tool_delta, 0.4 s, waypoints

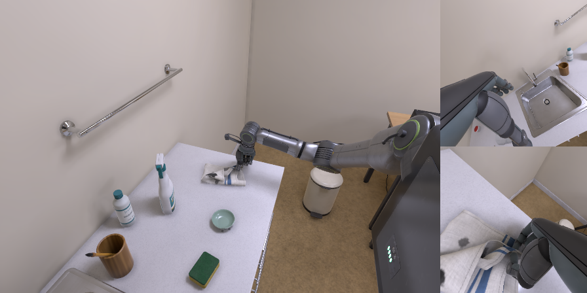R 79 810 894, -20 90 -39, 14 42 90, 0, tips 21 45 126, 22 63 129, 8 53 76, -12 50 68, -26 49 61. L -152 210 -90, 0 100 0, 93 0 -37, 114, tips 18 13 147, 25 -124 148, 5 -124 149, -15 -125 145, -33 -123 122. Camera 822, 0 59 81, 100 1 0

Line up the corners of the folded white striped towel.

R500500500500500500527t498480502i497524500m499499512r500498510l501497509 L500500500
